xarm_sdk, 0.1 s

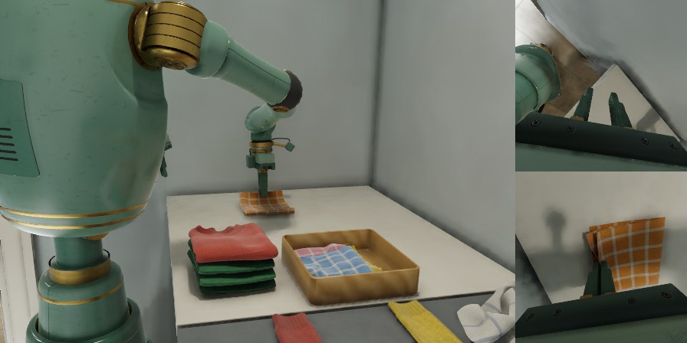R 532 -176 834, -5 -8 -100, -72 -68 10, 3. L 374 88 887, 30 0 -95, 91 -30 29, 30. Base. Camera -654 -786 1222, 86 46 -24, 47 -88 1
right.set_servo_cartesian([532.4, -175.6, 834.0, 174.5, -1.3, -46.6])
right.set_gripper_position(21)
left.set_servo_cartesian([374.4, 88.1, 887.0, 163.1, -5.4, 73.5])
left.set_gripper_position(230)
base.move(0.0, 0.0, 0.0)

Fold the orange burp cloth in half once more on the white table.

right.set_servo_cartesian([533.1, -178.9, 826.4, 174.4, -1.3, -46.4])
right.set_gripper_position(33)
left.set_servo_cartesian([374.3, 88.0, 887.1, 163.1, -5.4, 73.5])
